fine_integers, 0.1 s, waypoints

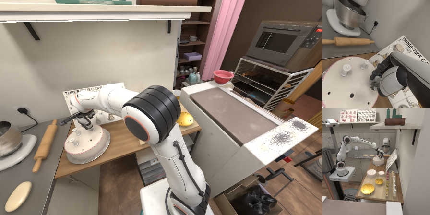R 597 413 1043, 1 1 -100, 82 58 1, 4, tips 21 50 176, 34 74 179, 8 78 177, -15 61 79, -31 59 72. Base. Camera 20 129 1599, 70 -26 -66, -35 -94 0
59691,41255,104321,14395,27862,175,388,2083,5044,17630,3411,7368,17867,837,7757,17741,-1474,6088,7947,-3108,5912,7219,0,0,0

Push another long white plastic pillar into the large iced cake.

59757,41265,103381,14555,27839,-14,0,2266,5949,17408,3329,6918,17747,824,7409,17577,-1470,6073,7949,-3024,5881,7272,47,-83,-6
